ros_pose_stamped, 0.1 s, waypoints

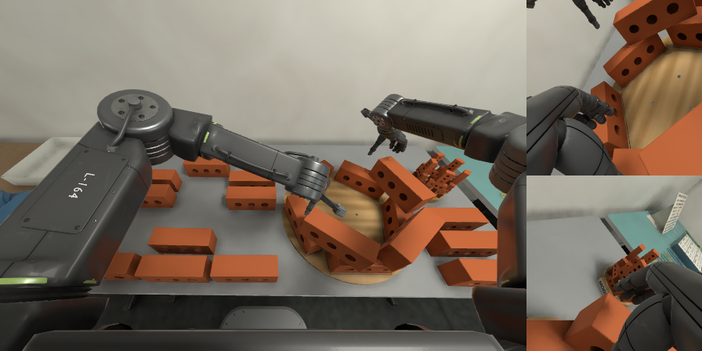R 632 -435 230, 0 0 -100, 29 -96 0, 81, tips 12 -11 103, 18 89 104, 3 89 105, -10 90 102, -24 88 86. L 418 -149 228, 0 -1 -100, -80 60 0, 81, tips 13 10 103, 18 -89 104, 3 -89 105, -11 -90 102, -23 -86 87. Base. Head 0 49. Camera 138 3 658, 65 0 -76, 0 -100 0
right_pose: {position: {x: 0.6321, y: -0.4348, z: 0.2304}, orientation: {x: 0.989, y: 0.149, z: 0.000, w: 0.002}}
right_gripper: {position: 0.0806}
right_thumb: {thumb_x: 0.0122, thumb_y: -0.0106, thumb_z: 0.1029}
right_index: {index_x: 0.0176, index_y: 0.0891, index_z: 0.1042}
right_middle: {middle_x: 0.0032, middle_y: 0.0894, middle_z: 0.1055}
right_ring: {ring_x: -0.0104, ring_y: 0.0903, ring_z: 0.1022}
right_little: {little_x: -0.0238, little_y: 0.0883, little_z: 0.0855}
left_pose: {position: {x: 0.4181, y: -0.1486, z: 0.2275}, orientation: {x: 0.446, y: -0.895, z: 0.001, w: 0.003}}
left_gripper: {position: 0.0806}
left_thumb: {thumb_x: 0.0131, thumb_y: 0.0104, thumb_z: 0.1033}
left_index: {index_x: 0.0179, index_y: -0.0892, index_z: 0.1041}
left_middle: {middle_x: 0.0031, middle_y: -0.0891, middle_z: 0.1052}
left_ring: {ring_x: -0.0106, ring_y: -0.0899, ring_z: 0.1023}
left_little: {little_x: -0.0227, little_y: -0.0857, little_z: 0.0869}
base: {forward: 0.0000, left: 0.0000, turn_left: 0.000}
head: {pan: 0.001, tilt: 0.851}

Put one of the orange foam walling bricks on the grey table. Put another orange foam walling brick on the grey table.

right_pose: {position: {x: 0.6286, y: -0.4397, z: 0.2305}, orientation: {x: 0.989, y: 0.149, z: 0.001, w: 0.000}}
right_thumb: {thumb_x: 0.0122, thumb_y: -0.0103, thumb_z: 0.1034}
right_index: {index_x: 0.0183, index_y: 0.0890, index_z: 0.1046}
right_middle: {middle_x: 0.0032, middle_y: 0.0896, middle_z: 0.1054}
right_ring: {ring_x: -0.0104, ring_y: 0.0904, ring_z: 0.1021}
right_little: {little_x: -0.0238, little_y: 0.0883, little_z: 0.0856}
left_pose: {position: {x: 0.4150, y: -0.1532, z: 0.2282}, orientation: {x: 0.450, y: -0.893, z: -0.002, w: 0.001}}
left_thumb: {thumb_x: 0.0123, thumb_y: 0.0105, thumb_z: 0.1033}
left_index: {index_x: 0.0178, index_y: -0.0886, index_z: 0.1041}
left_middle: {middle_x: 0.0031, middle_y: -0.0893, middle_z: 0.1052}
left_ring: {ring_x: -0.0105, ring_y: -0.0900, ring_z: 0.1023}
left_little: {little_x: -0.0232, little_y: -0.0875, little_z: 0.0859}
base: {forward: -0.0543, left: -0.0453, turn_left: -0.011}
head: {pan: 0.007, tilt: 0.850}
